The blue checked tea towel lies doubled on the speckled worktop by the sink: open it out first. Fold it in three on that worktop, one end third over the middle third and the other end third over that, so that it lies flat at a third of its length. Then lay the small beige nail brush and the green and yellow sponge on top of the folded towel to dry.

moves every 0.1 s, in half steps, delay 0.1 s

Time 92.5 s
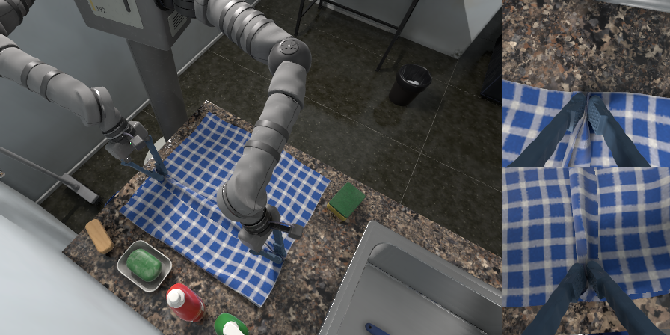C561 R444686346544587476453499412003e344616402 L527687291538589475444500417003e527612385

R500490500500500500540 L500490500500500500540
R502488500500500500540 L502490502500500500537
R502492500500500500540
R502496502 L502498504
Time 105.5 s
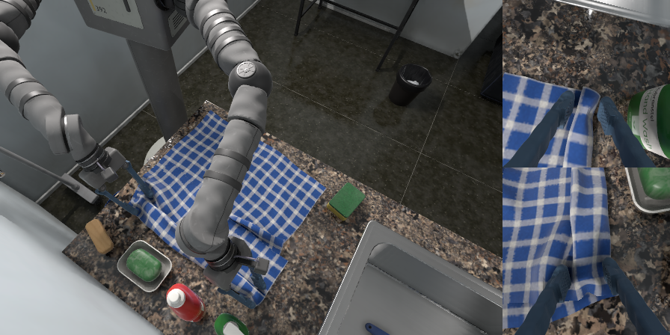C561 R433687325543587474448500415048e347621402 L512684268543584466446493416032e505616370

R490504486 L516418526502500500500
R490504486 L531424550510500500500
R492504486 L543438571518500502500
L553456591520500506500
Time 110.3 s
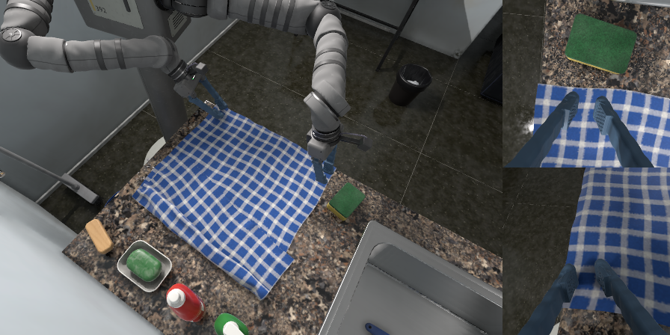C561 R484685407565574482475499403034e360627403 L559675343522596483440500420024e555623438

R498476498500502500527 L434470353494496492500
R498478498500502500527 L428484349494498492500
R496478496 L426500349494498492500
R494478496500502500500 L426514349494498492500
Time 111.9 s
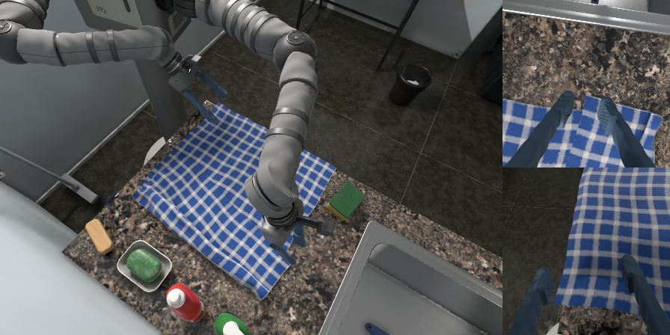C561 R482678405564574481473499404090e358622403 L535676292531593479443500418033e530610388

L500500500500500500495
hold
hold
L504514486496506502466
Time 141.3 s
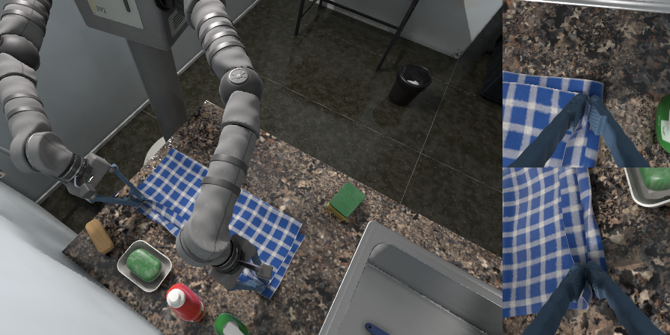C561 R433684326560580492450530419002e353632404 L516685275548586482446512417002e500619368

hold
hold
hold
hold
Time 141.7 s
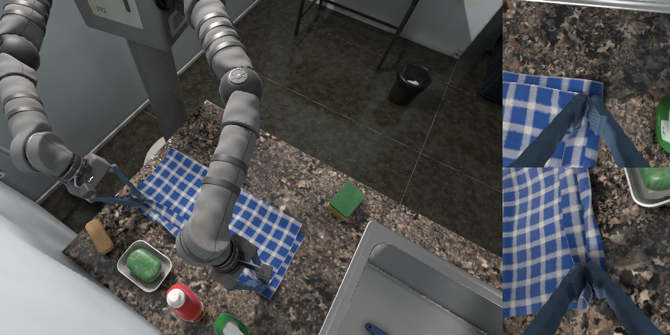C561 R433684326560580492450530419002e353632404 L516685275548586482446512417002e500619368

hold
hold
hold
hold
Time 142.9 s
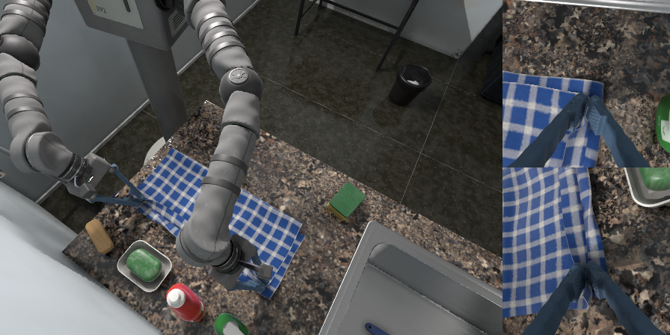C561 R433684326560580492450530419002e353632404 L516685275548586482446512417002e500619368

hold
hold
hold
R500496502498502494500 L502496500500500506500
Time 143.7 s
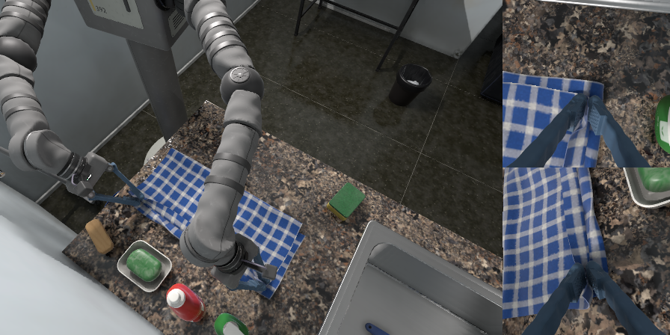C561 R433683326564577490450531419002e348635405 L517684275543588483446511417002e500618368

R498484506496506480500 L506486502504498518500
R500488504498504486500
R500494502498502492500
L502498500500500502500
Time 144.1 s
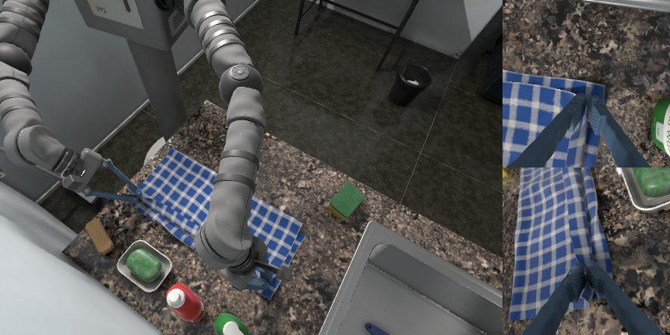C561 R433680327571568485451535420002e340642407 L518682275534593486446507416002e499616367

hold
hold
L500500500
hold
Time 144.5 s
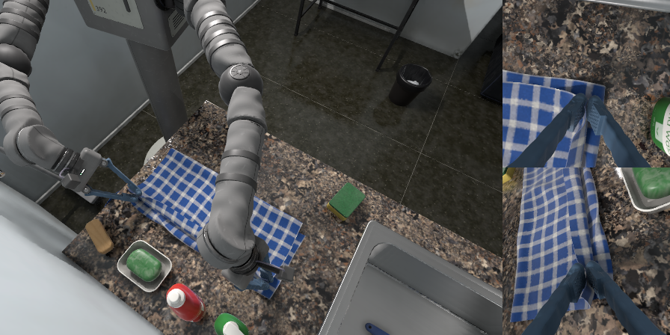C561 R433680327572567485451535420002e340643407 L518681275533593486446507416002e499616367

hold
hold
hold
hold
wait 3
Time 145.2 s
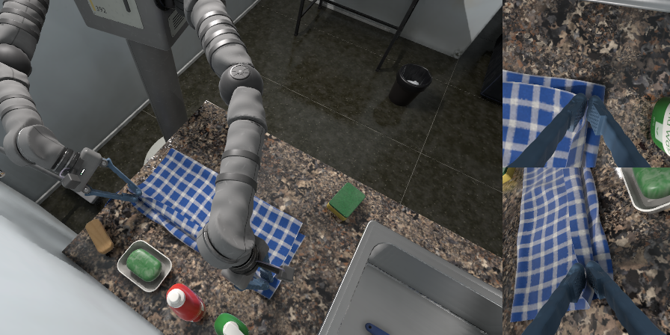C561 R433680327572567485451535420002e340643407 L518681275534593486446507416002e500616368

hold
hold
hold
hold
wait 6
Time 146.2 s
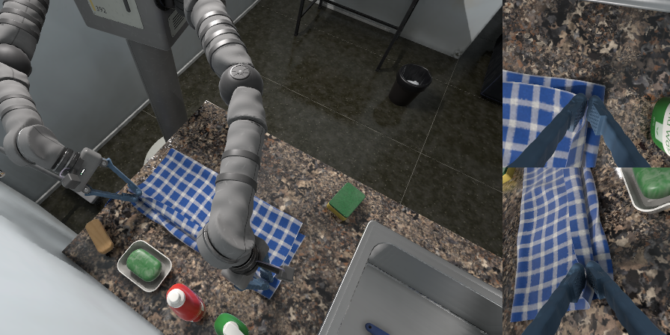C561 R433680327572567485451535420002e340643407 L518681275534593486446507416002e500616368

hold
hold
hold
hold
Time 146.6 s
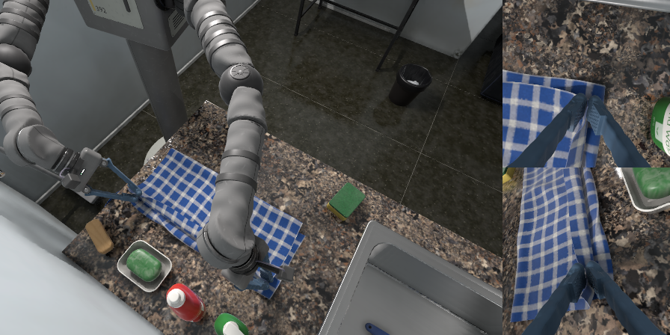C561 R433680327572567485451535420002e340643407 L518681275534593486446507416002e500616368

hold
hold
hold
hold
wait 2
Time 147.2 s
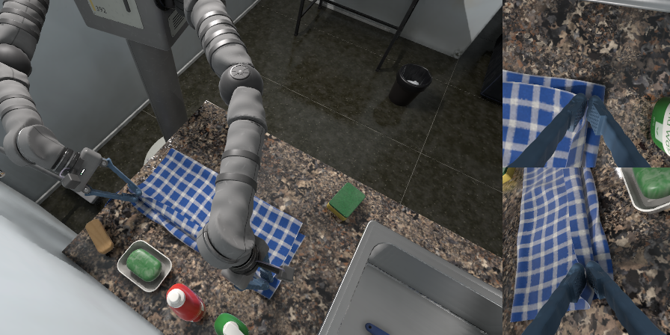C561 R433680327572567485451535420002e340643407 L518681275534593486446507416002e500616368

hold
hold
hold
hold
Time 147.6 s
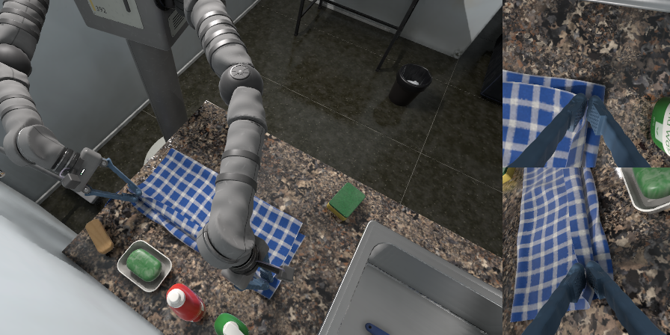C561 R433680327572567485451535420002e340643407 L518681275534593486446507416002e500616368

hold
hold
hold
hold
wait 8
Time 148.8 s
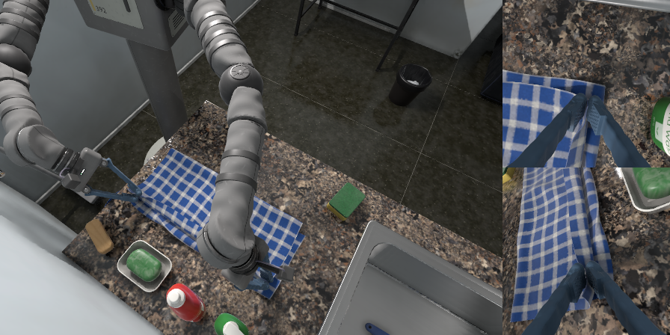C561 R433680327572567485451535420002e340643407 L518681275534593486446507416002e500616368

hold
hold
hold
hold
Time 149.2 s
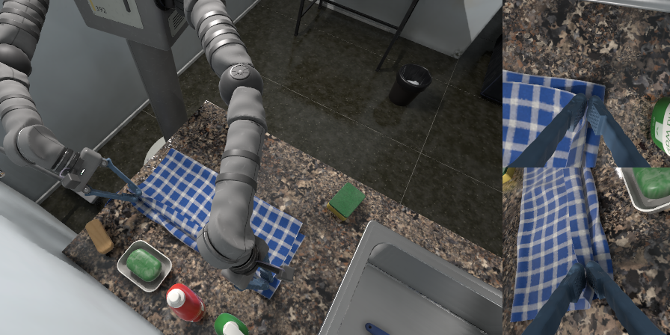C561 R433680327572567485451535420002e340643407 L518681275534593486446507416002e500616368

hold
hold
hold
hold
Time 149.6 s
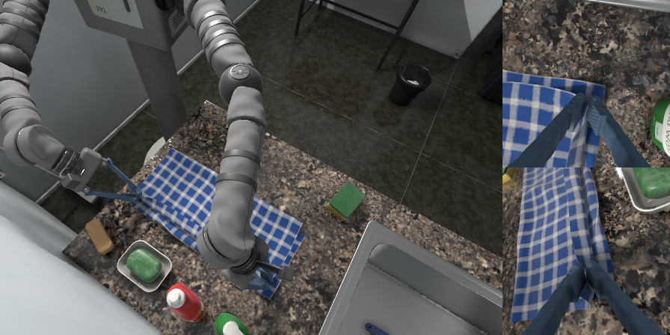C561 R433680327572567485451535420002e340643407 L518681275534593486446507416002e500616368

hold
hold
hold
hold
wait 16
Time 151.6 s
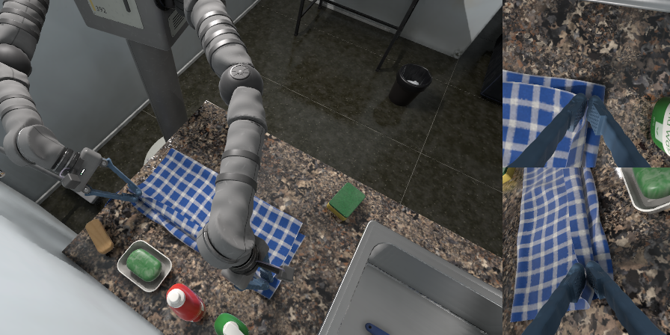C561 R433680327572567485451535420002e340643407 L518681275534593486446507416002e500616368

hold
hold
hold
hold
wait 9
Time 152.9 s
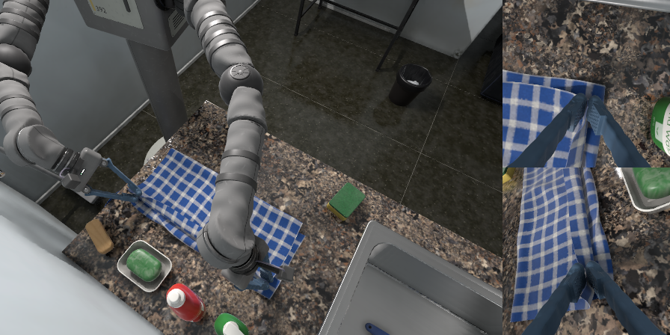C561 R433680327572567485451535420002e340643407 L518681275534593486446507416002e500616368

hold
hold
hold
hold
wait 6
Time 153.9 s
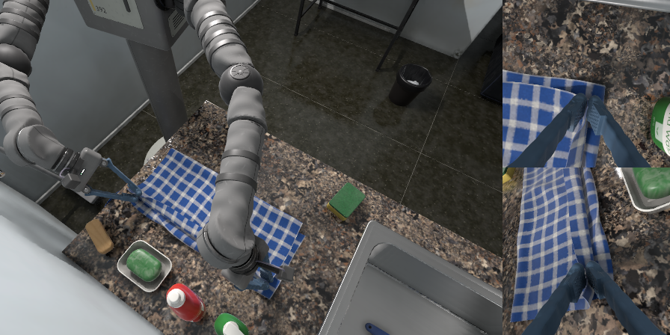C561 R433680327572567485451535420002e340643407 L518681275534593486446507416002e500616368

hold
R496498500508500494500 L502500500502500500500
R494498502516502486500 L502498500502500498500
R492496504522502480500 L504496498504500498500
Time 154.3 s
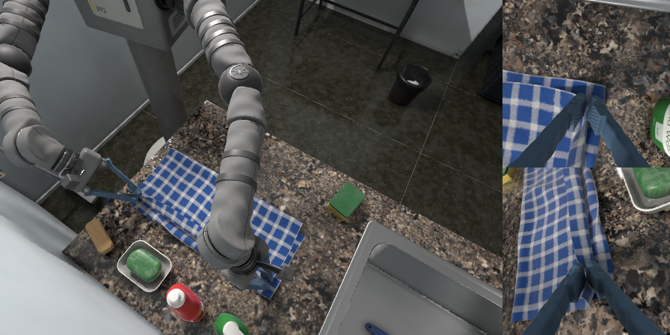C561 R433679327573567486451537421002e340643407 L518681275533593486446507416002e499616367

R490498504524504478500 L504496498504500496500
R492496504522504480500 L504496498
R492498504520502482500 L504496498
R496498504514502488500 L504498498502500498500
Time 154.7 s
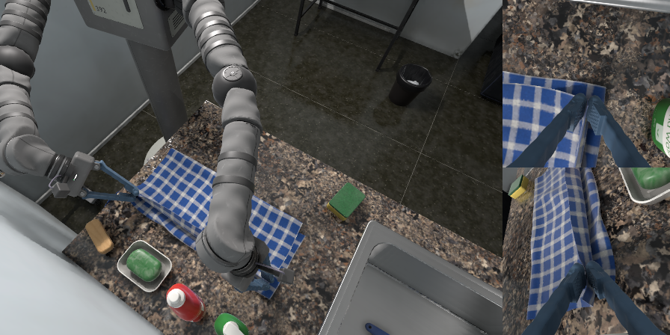C561 R431679328580559492455552427002e341644408 L518681275535593488446509416002e496616366

hold
hold
hold
hold
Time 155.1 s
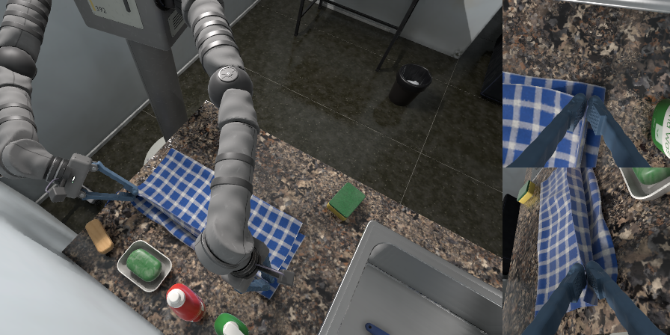C561 R431679328583556494457557430002e341645408 L518681275535593489446510416002e494616365

hold
hold
hold
hold
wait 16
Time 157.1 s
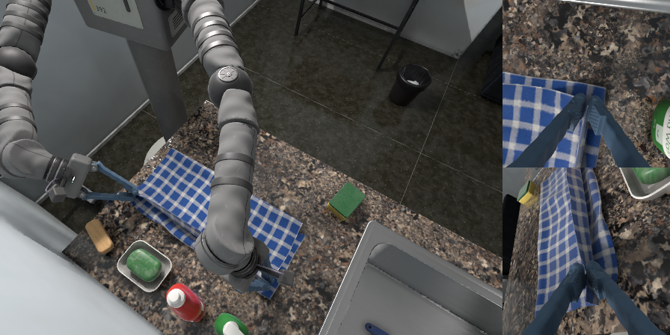C561 R431679328583556494457557430002e341645408 L518681275535593489446510416002e494616365

hold
hold
hold
hold
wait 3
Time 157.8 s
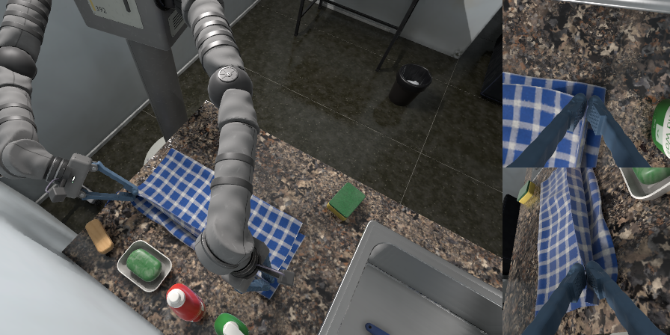C561 R431679328583556494457557430002e341645408 L518681275535593489446510416002e494616365

hold
hold
hold
hold
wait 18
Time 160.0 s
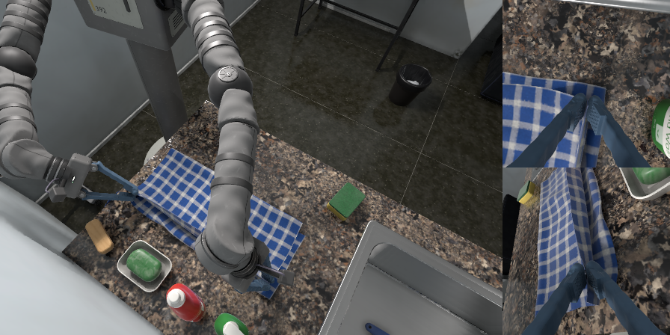C561 R431679328583556494457557430002e341645408 L518681275535593489446510416002e494616365

hold
hold
hold
hold
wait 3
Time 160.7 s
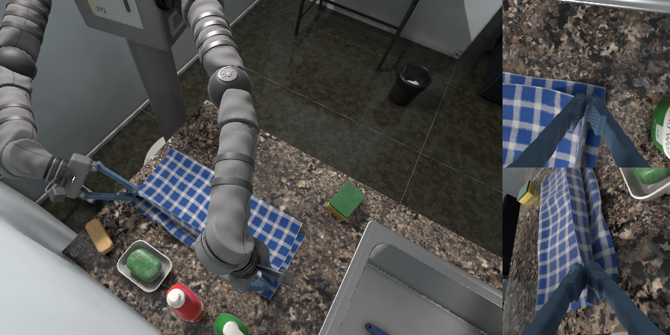C561 R431679328583556494457557430002e341645408 L518681275535593489446510416002e494616365

hold
hold
hold
hold
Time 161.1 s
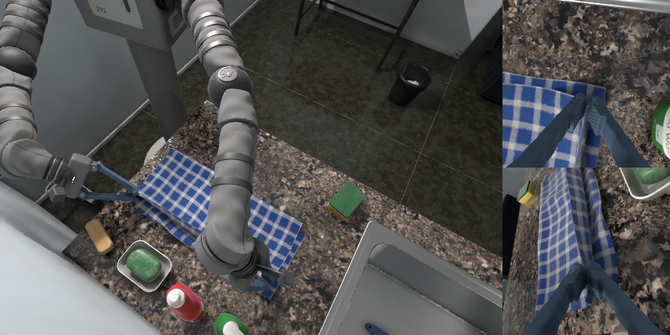C561 R431679328583556494457557430002e341645408 L518681275535593489446510416002e494616365

hold
hold
hold
hold
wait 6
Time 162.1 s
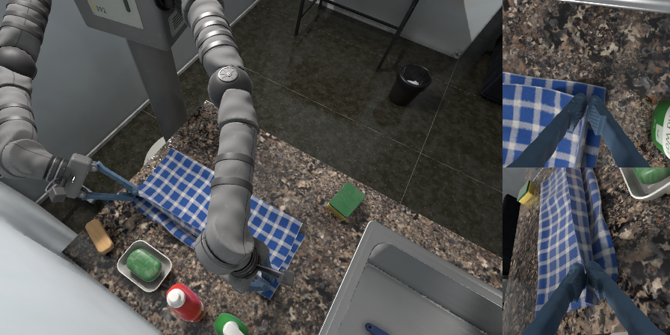C561 R431679328583556494457557430002e341645408 L518681275535593489446510416002e494616365

hold
hold
hold
hold
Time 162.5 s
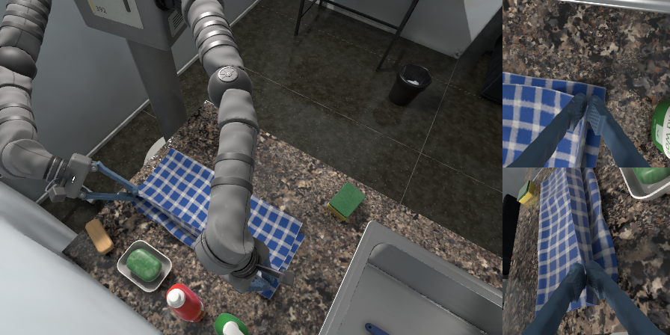C561 R431679328583556494457557430002e341645408 L518681275535593489446510416002e494616365

hold
hold
hold
hold
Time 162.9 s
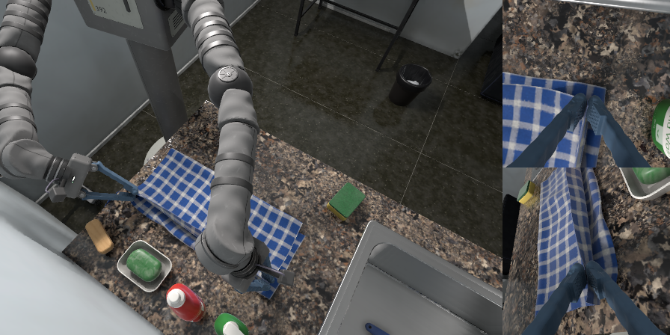C561 R431679328583556494457557430002e341645408 L518681275535593489446510416002e494616365

hold
hold
hold
hold
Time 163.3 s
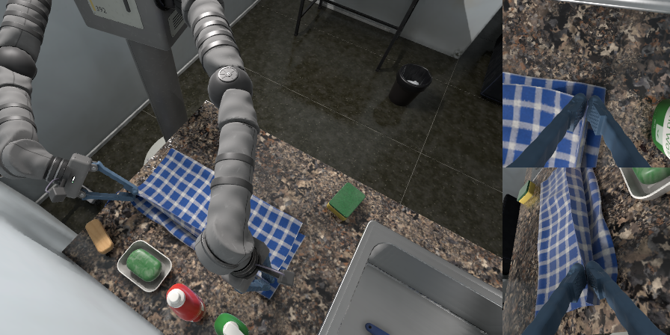C561 R431679328583556494457557430002e341645408 L518681275535593489446510416002e494616365

hold
hold
hold
hold
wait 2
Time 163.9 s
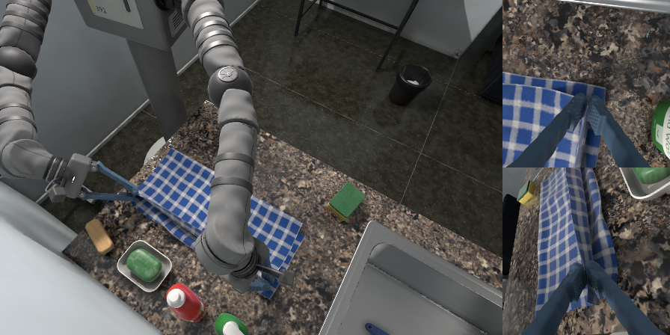C561 R431679328583556494457557430002e341645408 L518681275535593489446510416002e494616365

hold
hold
hold
hold
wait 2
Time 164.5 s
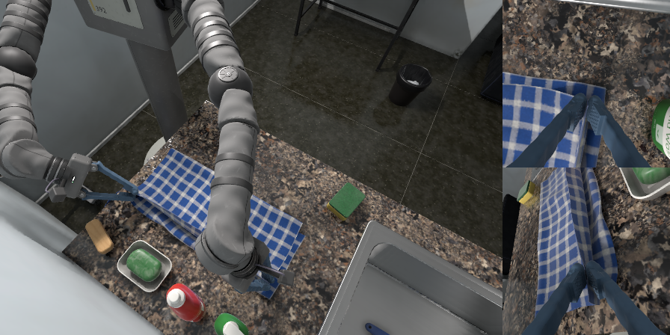C561 R431679328583556494457557430002e341645408 L518681275535593489446510416002e494616365

hold
hold
hold
hold
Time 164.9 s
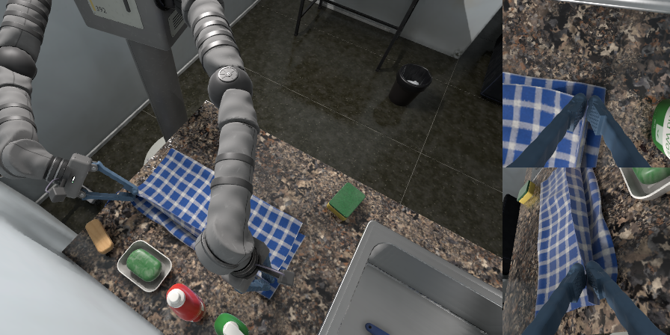C561 R431679328583556494457557430002e341645408 L518681275535593489446510416002e494616365

hold
hold
hold
hold
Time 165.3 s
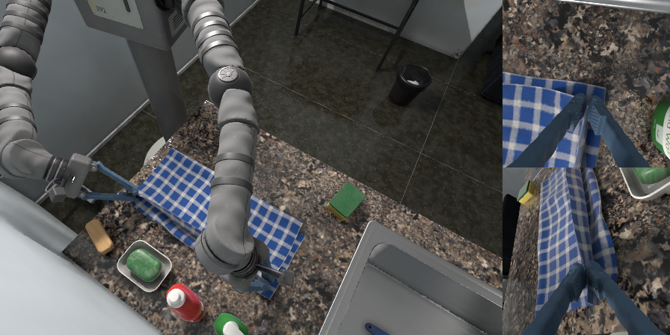C561 R431679328583556494457557430002e341645408 L518681275535593489446510416002e494616365

hold
hold
hold
hold
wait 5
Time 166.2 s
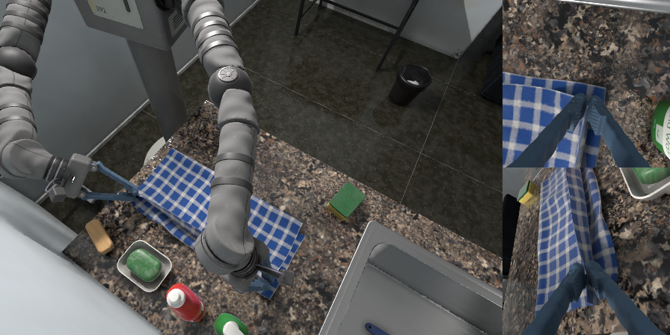C561 R431679328583556494457557430002e341645408 L518681275535593489446510416002e494616365

hold
hold
hold
hold
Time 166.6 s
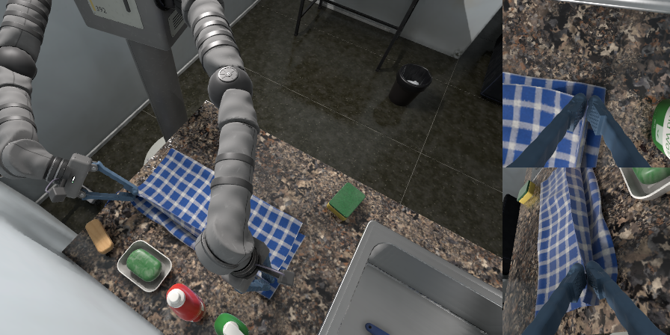C561 R431679328583556494457557430002e341645408 L518681275535593489446510416002e494616365

hold
hold
hold
hold
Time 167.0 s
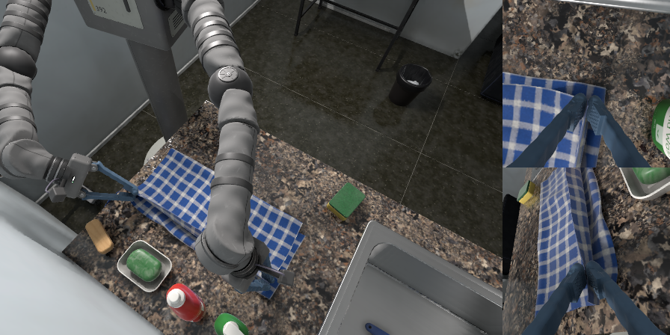C561 R431679328583556494457557430002e341645408 L518681275535593489446510416002e494616365

hold
hold
hold
hold
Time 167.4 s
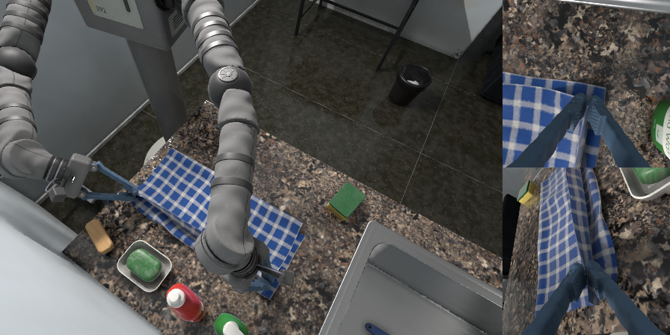C561 R431679328583556494457557430002e341645408 L518681275535593489446510416002e494616365

hold
hold
hold
hold
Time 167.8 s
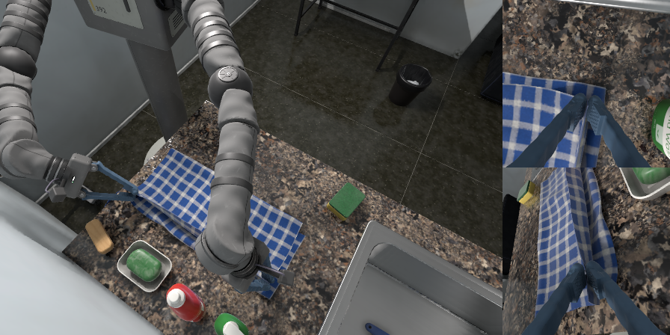C561 R431679328583556494457557430002e341645408 L518681275535593489446510416002e494616365

hold
hold
hold
hold
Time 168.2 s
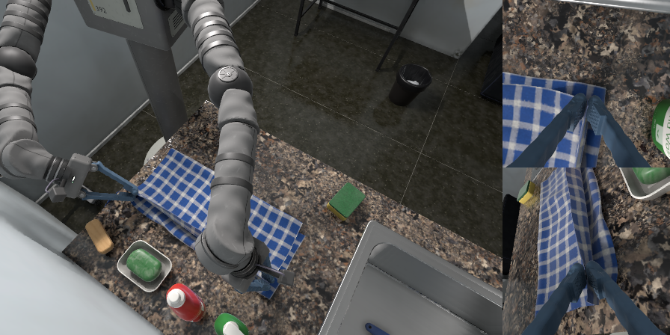C561 R431679328583556494457557430002e341645408 L518681275535593489446510416002e494616365

hold
hold
hold
hold
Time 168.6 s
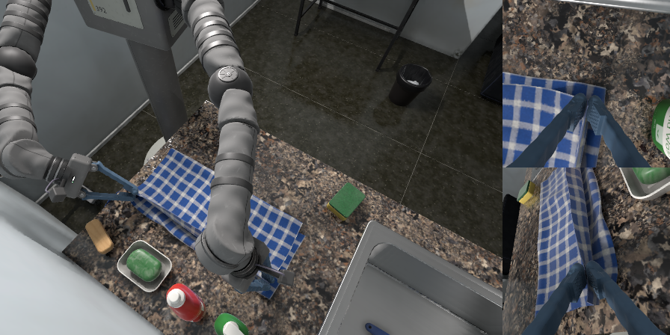C561 R431679328583556494457557430002e341645408 L518681275535593489446510416002e494616365

hold
hold
hold
hold
hold
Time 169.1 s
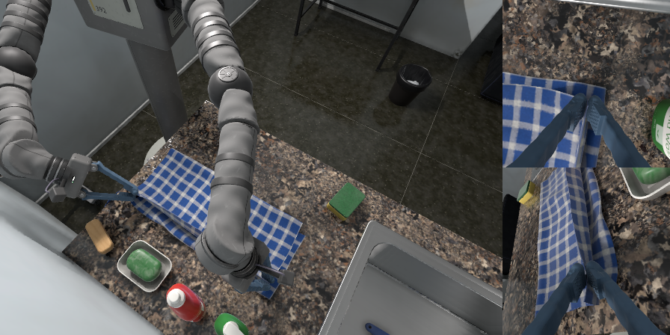C561 R431679328583556494457557430002e341645408 L518681275535593489446510416002e494616365

R496510498498500502500 L502508496496500498500
R492520494496500502500 L500516490494500498500
R490526488494500504500 L496524484492500496500
R486528482492500506500 L492528480490502496500
